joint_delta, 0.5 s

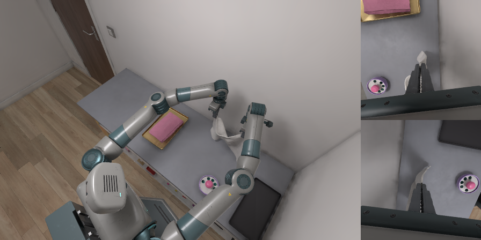R joints 96 8 -72 43 -101 104 112, 800 -104 294, 5 1 -100, -97 -22 -5, 3. L joints 97 12 -77 53 -97 104 144, 778 106 295, 5 2 -100, 97 23 5, 4. Torso joints 698. Base. Camera 168 -296 1283, 35 44 -83, 76 -65 -1

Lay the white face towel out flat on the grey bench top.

R500499500501500500501499 L500503501503500500501498 B500500500
